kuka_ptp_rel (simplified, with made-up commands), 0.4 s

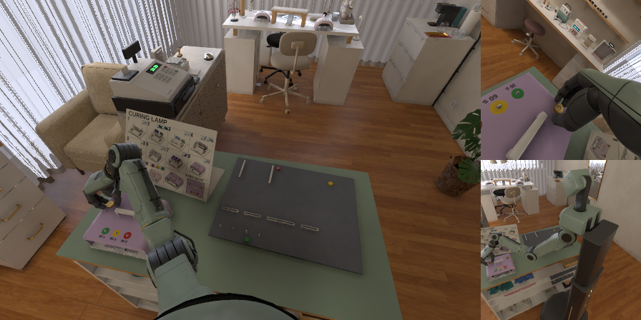R joints -23 38 73 31 -87 -52, 649 371 109, 2 3 -100, 17 98 3, 26, tips 19 34 148, 31 79 150, 8 79 150, -13 50 71. Torso joints 664. Base. Camera 109 -13 816, 69 -11 -72, -16 -99 0

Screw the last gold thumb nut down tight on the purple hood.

PTP_REL {A1 0.84, A2 10.66, A3 -20.49, A4 6.14, A5 -6.87, A6 -25.85}
GRIP(26.3)
SET_ring({ring_x 0.0, ring_y 0.1, ring_z 2.1})
